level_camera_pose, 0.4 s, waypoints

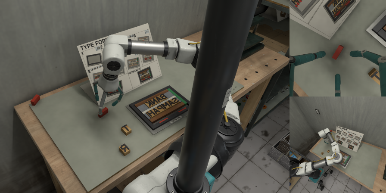R -140 760 774, -19 97 17, 73 26 -63, 72, tips 0 -42 199, 37 21 199, -37 21 199. Base. Camera 854, 4 67 74, 100 -5 0
R465690443481597517573526437072t500500500i500500500m500500500 B500500500

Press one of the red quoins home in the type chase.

R460698450481597517573526437072
